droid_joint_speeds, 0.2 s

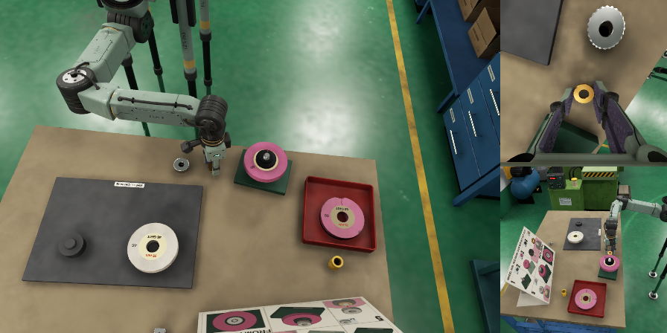R joints 1 100 -82 92 100 -97 -28, 601 383 21, 0 0 -100, -87 -50 0, 34. Torso joints 577. Camera 1104 543 951, -49 -5 -87, -22 97 7

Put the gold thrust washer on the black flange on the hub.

[-0.02, 0.09, 0.07, -0.06, 0.09, -0.08, -0.02, 1.00, -0.001]
